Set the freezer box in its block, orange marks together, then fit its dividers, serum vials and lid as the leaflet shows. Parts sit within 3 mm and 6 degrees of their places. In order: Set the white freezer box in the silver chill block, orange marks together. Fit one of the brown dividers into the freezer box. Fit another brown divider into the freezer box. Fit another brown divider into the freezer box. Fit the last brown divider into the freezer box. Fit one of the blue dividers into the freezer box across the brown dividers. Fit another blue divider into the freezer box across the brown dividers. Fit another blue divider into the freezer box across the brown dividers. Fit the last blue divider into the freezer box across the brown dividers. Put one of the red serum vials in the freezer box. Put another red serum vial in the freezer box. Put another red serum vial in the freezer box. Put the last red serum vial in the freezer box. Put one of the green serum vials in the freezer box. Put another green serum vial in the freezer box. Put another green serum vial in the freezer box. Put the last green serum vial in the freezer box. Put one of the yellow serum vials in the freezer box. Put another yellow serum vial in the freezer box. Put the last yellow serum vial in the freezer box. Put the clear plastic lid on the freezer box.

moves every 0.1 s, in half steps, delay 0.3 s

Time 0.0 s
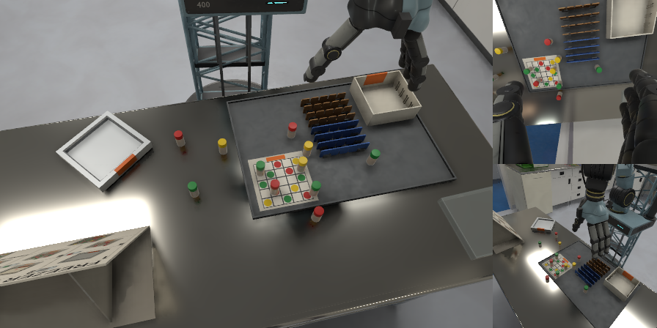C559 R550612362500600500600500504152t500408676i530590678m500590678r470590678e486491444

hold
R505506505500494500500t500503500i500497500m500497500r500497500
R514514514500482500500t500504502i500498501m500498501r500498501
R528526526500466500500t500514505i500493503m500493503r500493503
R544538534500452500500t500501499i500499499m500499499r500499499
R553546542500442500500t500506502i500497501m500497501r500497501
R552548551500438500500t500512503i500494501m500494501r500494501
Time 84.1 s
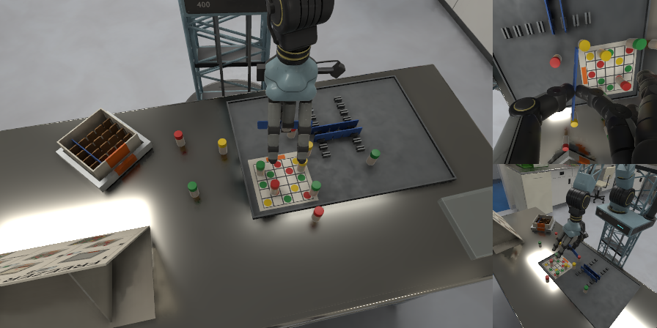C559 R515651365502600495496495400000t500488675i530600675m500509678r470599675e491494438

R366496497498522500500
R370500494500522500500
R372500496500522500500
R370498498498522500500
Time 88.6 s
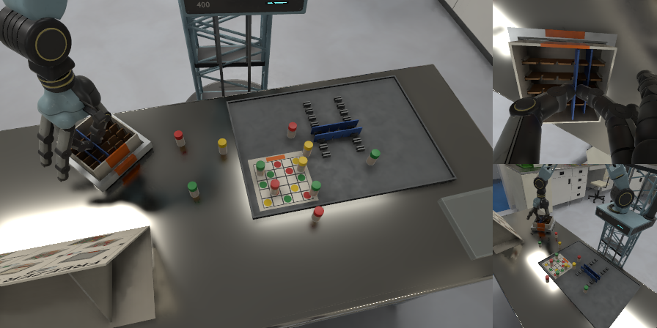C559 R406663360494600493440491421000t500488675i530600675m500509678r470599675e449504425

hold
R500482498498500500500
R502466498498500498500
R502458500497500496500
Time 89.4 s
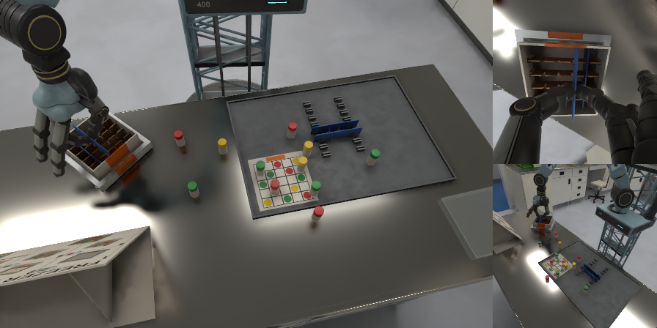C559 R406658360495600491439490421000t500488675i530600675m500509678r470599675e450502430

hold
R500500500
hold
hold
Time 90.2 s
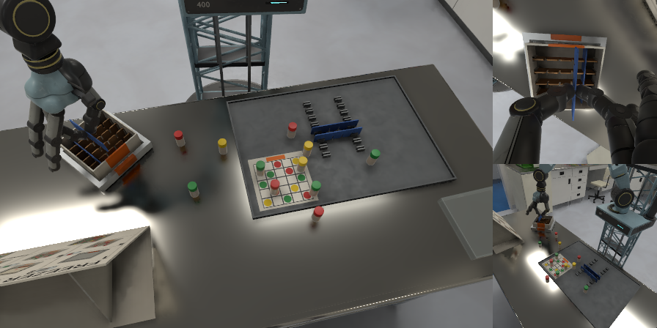C559 R406653360498600490439491421000t500488675i530600675m500509678r470599675e450500433

R500510502
R498508502
R497504505
R497504505
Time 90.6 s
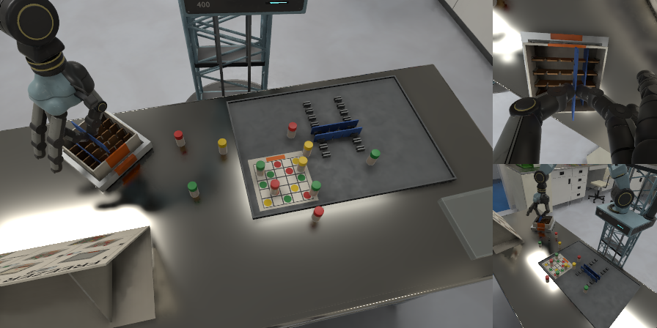C559 R406656360498599489439490421000t500488675i530600675m500509678r470599675e449500433

R500508502
R502512500503502504500
R502512498505502505500
R502510498505500507500
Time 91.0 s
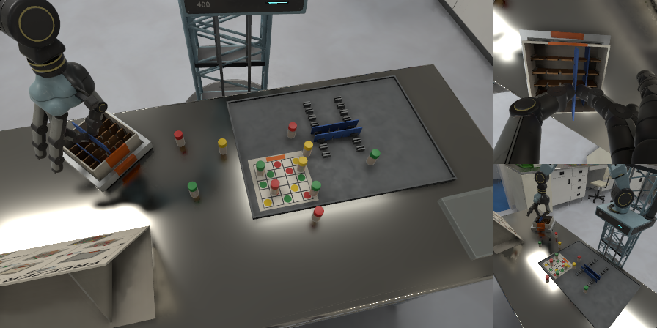C559 R406657361498599489439490421000t500488675i530600675m500509678r470599675e448501432

R500510498
R502510500501500504500
R500512500
R500512500
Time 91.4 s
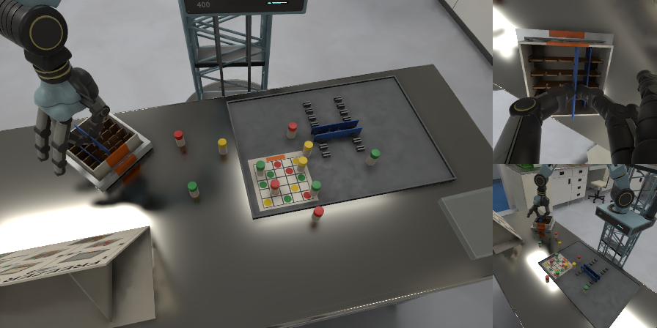C559 R406660360494600492439490421000t500488675i530600675m500509678r470599675e450502429

R498512500
R498512500
R500510500
R500512500
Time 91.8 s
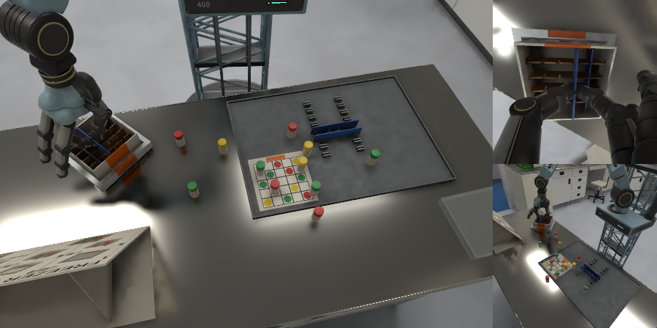C559 R406662360493599492439490421000t500488675i530600675m500509678r470599675e451503427

R498512502
R498512502
R500508500
hold
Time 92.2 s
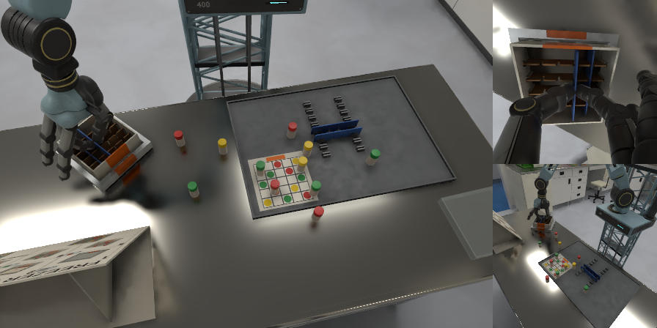C559 R406665360493599492439490421000t500488675i530600675m500509678r470599675e450504425

R500500500
hold
hold
hold
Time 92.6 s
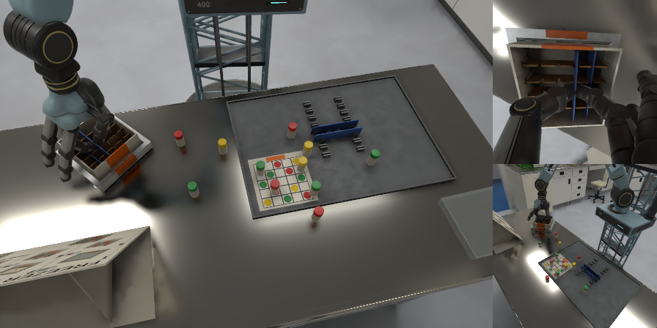C559 R406666360493599492439490421000t500489675i530600675m500509678r470599675e449505424

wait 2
Rt500504498m500493497
Rt500501499m500498499
Rt500499500m500501500
hold
Rt500499500
Rt500498500m500500499
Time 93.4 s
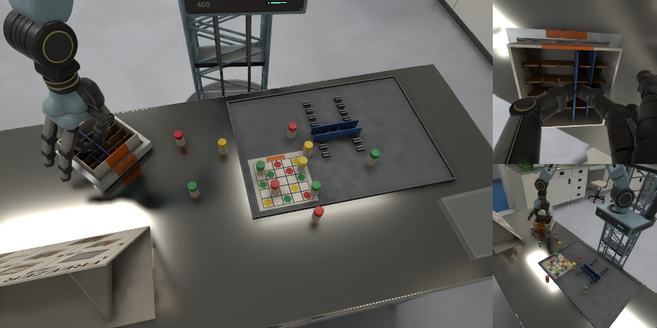C559 R406666360493599492439490421000t500488675i530600675m500510678r470599675e449505424

Rt500497500m500502499
Rt500496500
Rm500502500
Rt500495501m500502501
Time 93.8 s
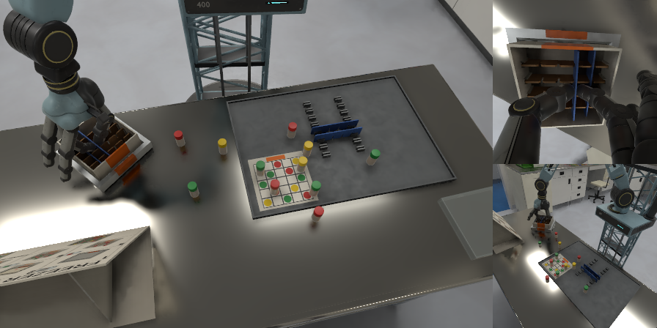C559 R406666360493599492439490421001t500488675i530600675m500511678r470599675e449505424

R498494500t500495501
R498472500t500495501m500501500
R504446501500498500500t500499501i500525482m500499500r500525482
R531426501500494500500t500501500m500496499
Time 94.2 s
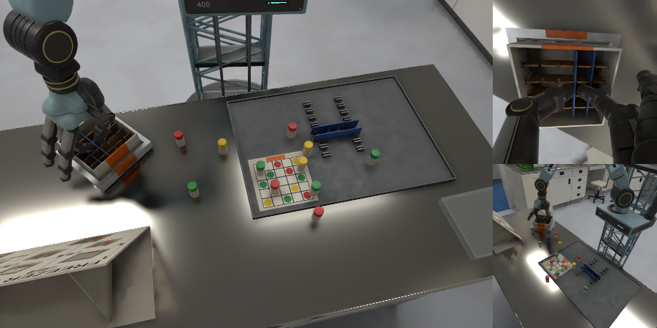C559 R406666360493599492439490421005t500485675i530600675m500514678r470599675e449505424

R561426501502490498500t500508497i500516488m500488495r500517488
R596456503504484497500t500502500i500508493m500499500r500508493
R623490507506480497500t500502499i500503498m500497499r500502498
R635506509508478497500t500506498i500497503m500491496r500496503
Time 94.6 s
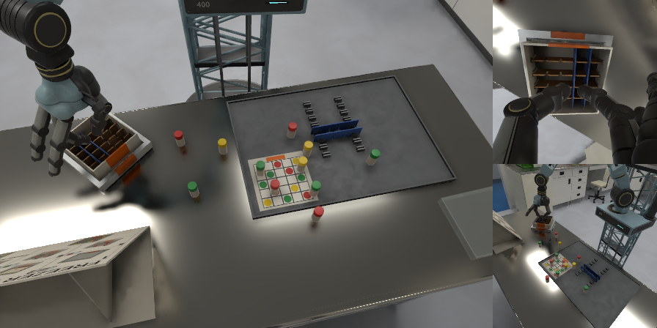C559 R408656360493599492441490420008t500482676i530617664m500513678r470616664e454500431

R639508509507478495500t500498501i500501499m500503501r500502499
R639510509507478495500t500499502m500506503
R639510507508478497500m500507503
R637508509508476497500t500500501
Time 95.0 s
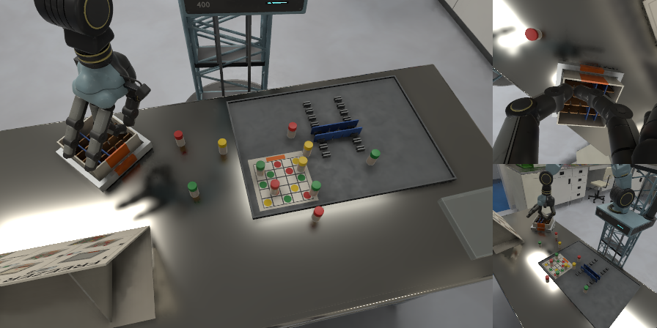C559 R432651362496600494452493413000t500486674i530624658m500507676r470622659e464495437

R635506511507476495500m500501500
R634506514505478495500
R634508514506478497500
R635506511508478497500
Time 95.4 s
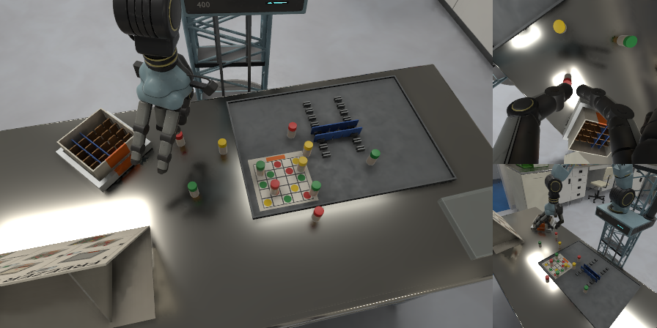C559 R462653364498600499467498406005t500485676i530624657m500513678r470625657e474493438

R637506509508478497500
R636504505508478497500
R637504507508478499500
R639504509506478499500
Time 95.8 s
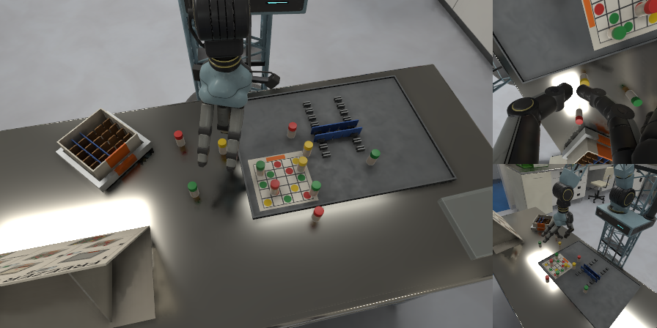C559 R491654367500600503483503401004t500485676i530625657m500513678r470625657e483494436

R637506511506478497500
R635508511506478497500
R627510507506480499500
R608516505506482499500
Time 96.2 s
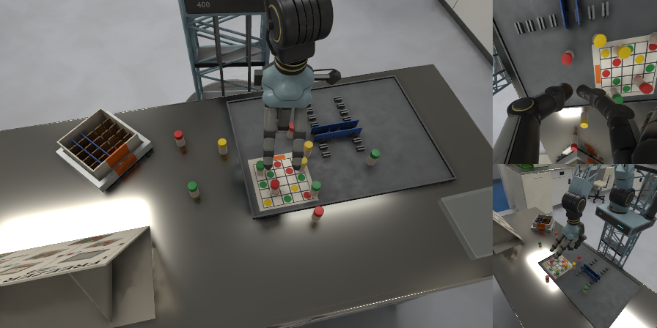C559 R521655369499600508500508400004t500485676i530625657m500513678r470625657e493497432

R583520503504486499500
R555520502504490497500
R535520503502494498500
R516518500
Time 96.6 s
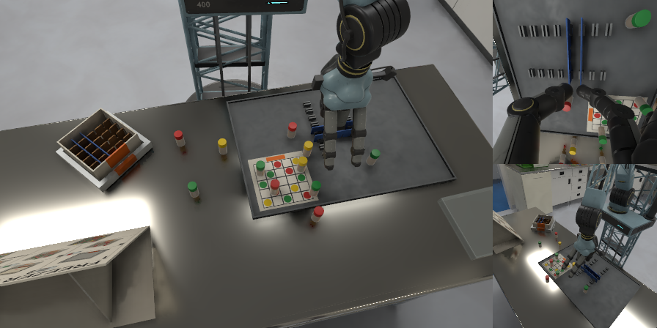C559 R547657372497599513515513402004t500485676i530625657m500513678r470625657e505502426

R506514499
R500508500
hold
hold
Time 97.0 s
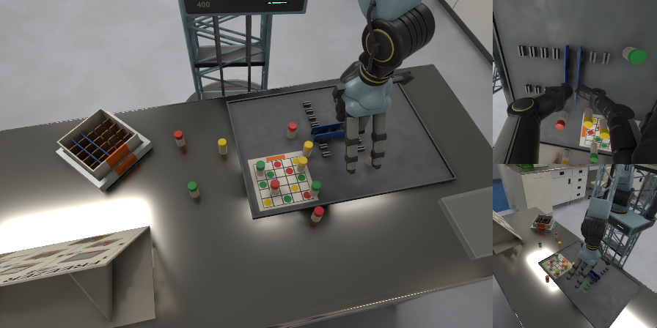C559 R556662372497599514520515403004t500485676i530625657m500513678r470625657e510506421

R500502500
R498516500
R496530499e503516477
R496536499e502520473
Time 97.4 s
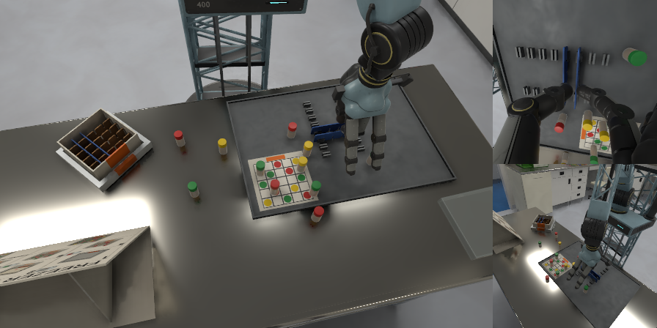C559 R556663372497599514520514403004t500485676i530625657m500513678r470625657e510507421

R498532498500498500500
R498524500
R498516500500500500500
hold
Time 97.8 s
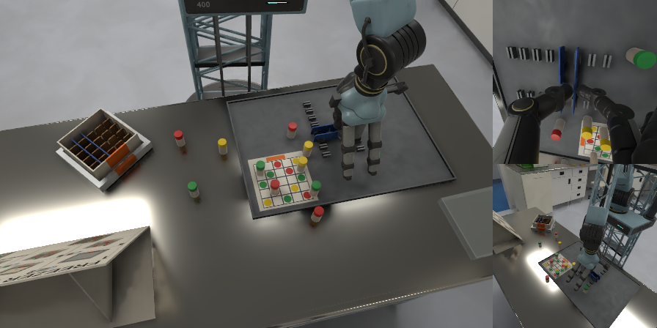C559 R556669372497599514520515403004t500485676i530625657m500513678r470625657e510509417

Rm500498500
Rm500495500
hold
Rt500499500m500499499
R498502502498500500500t500503499i500498502m500496498r500498502
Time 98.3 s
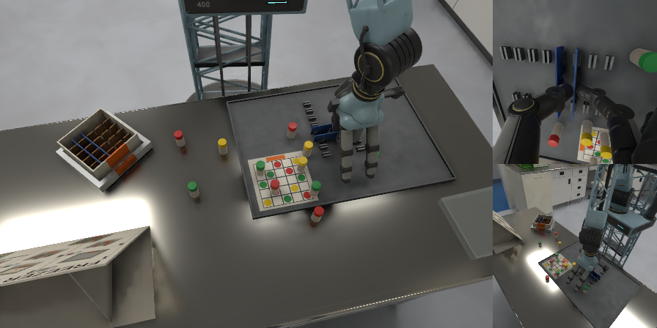C559 R556671372497599515520515403003t500486675i530625657m500512678r470625657e511511415

R498500502490500498500t500505498i500494505m500492496r500495505
R499496504481500495500t500507497i500493506m500490495r500493506
R499490504477500495500t500506498i500492506r500492507
R501486504477500495500t500506498i500492506m500490496r500492506
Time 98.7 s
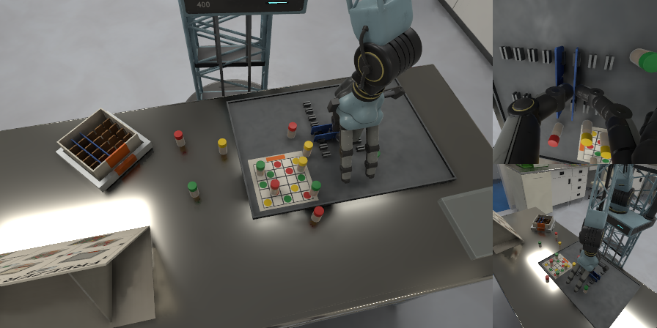C559 R556671372497599514520515403000t500487675i530624657m500510678r470625657e511511415

R502476502485500496500i500492506r500492506
R498462502494500499500i500492505r500492506
R490432502498498500500i500492505r500492505
R480412503500492500500i500492505
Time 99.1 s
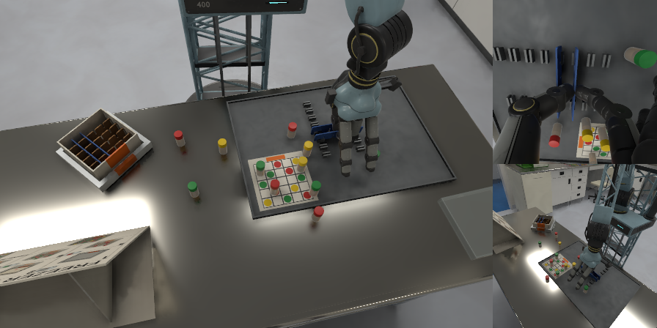C559 R556670372500600500520500402000t500488675i530616664m500509677r470616664e512506423

R448428502498478500500i500492505r500498501
R418460496498462498500i500492505r500496502
R406482496498456498500i500492504r500495503
R407490500498458498500
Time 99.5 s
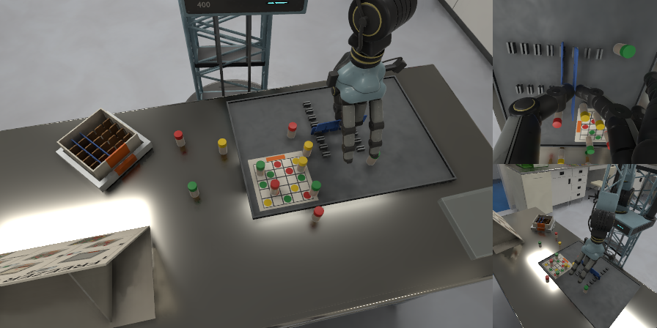C559 R554657372501600496523496403000t500488675i530606670m500509678r470606671e507499433

R412496506498462498500r500496502
R413496503498464498500i500498501
R417496501500464498500
R420498496499464496500r500498501
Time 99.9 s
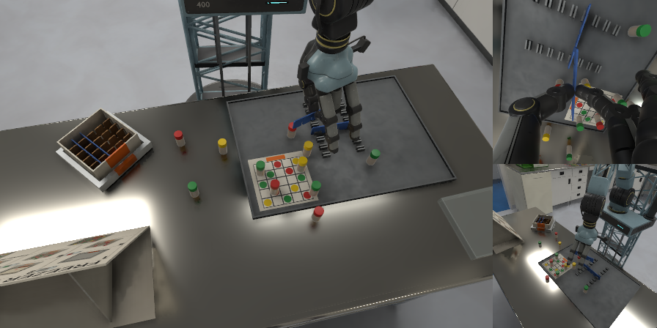C559 R536651372504600495550493414000t500488675i530597675m500509678r470602674e493493439

R420500496499464496500
R420498496500464498500
R421498498500464498500
R423498498499464496500
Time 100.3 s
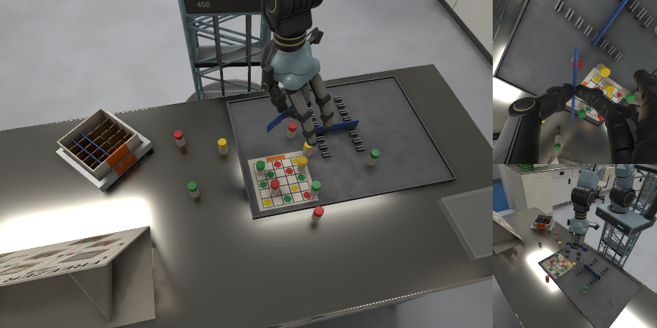C559 R518650372508600495572491431000t500488675i530595676m500509678r470599675e481491442

R421500498499464496500
R419502500499464496500e457502507
R417502501499464496500
R415502499499462496500
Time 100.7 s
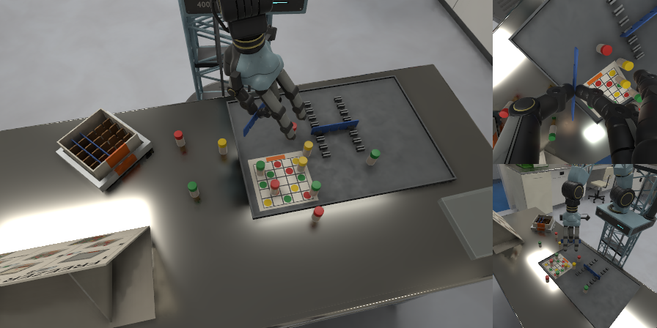C559 R501650372512599496587488453000t500488675i530595676m500509678r470598675e470491443

R407502500499458496500
R403502499501456496500
R394500498501450496500
R382498494501444496500
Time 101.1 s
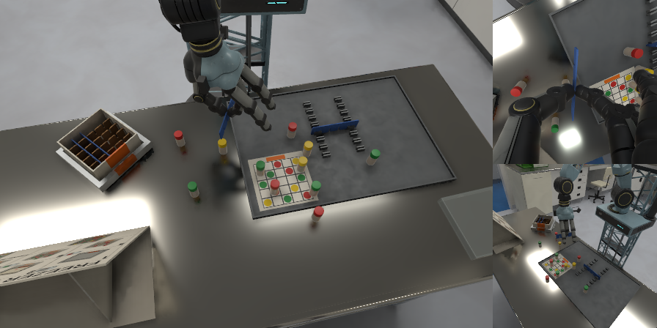C559 R484650372516599500596485479000t500488675i530595676m500509678r470598675e460492444

R372498496503440495500
R368502498503440495500
R368502498504440497500
R370498496506440497500
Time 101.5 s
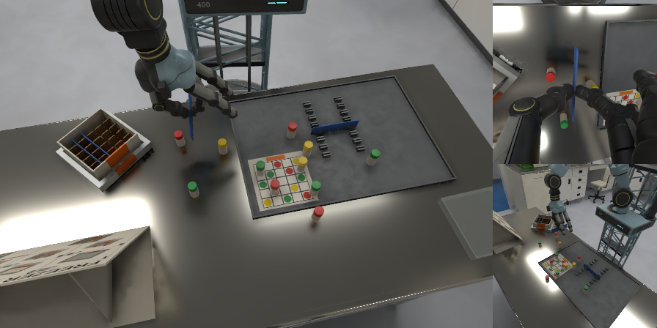C559 R461650371518598506597481515000t500488675i530595676m500509678r470598675e445496444

R384498494506446497500
R402502495504456499500
R429508497504466501500
R453512499502476502500
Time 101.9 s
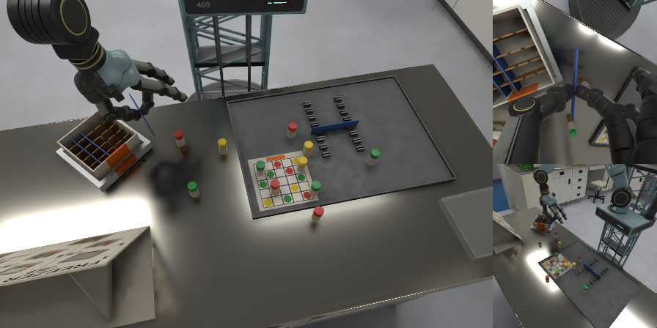C559 R432650371517597517580476556000t500488675i530595676m500509678r470598675e428503443

R473516498502486502500
R486514500500494502500
R494512499
hold
